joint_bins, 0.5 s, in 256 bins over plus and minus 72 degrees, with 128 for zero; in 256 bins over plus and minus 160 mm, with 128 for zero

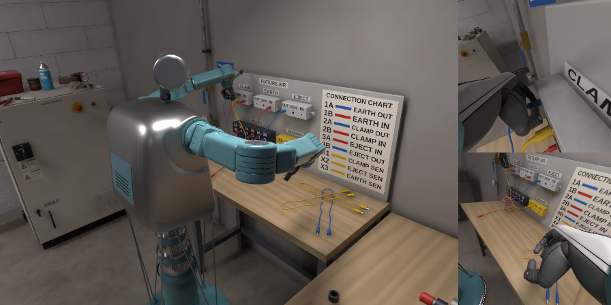R joints 67 111 -71 126 130 -45 -19, 315 -351 230, -18 39 -90, 91 42 0, 8, tips 17 30 106, 18 63 108, 7 44 74. L joints 100 34 -81 62 48 -98 124, 673 377 311, 43 -7 -90, 6 -99 10, 1, tips 15 -36 105, 18 -57 108, 7 -46 62. Torso joints 317. Base. Camera -460 -1013 790, 56 72 -41, 77 -64 -6

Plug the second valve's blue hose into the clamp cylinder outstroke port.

128 128 128 128 128 128 128 21 128 128 128 128 128 128 128 128 128 128 128 128 128 128 128 128 30 129 135 128 127 120 128 128 129 133 128 128 128 128
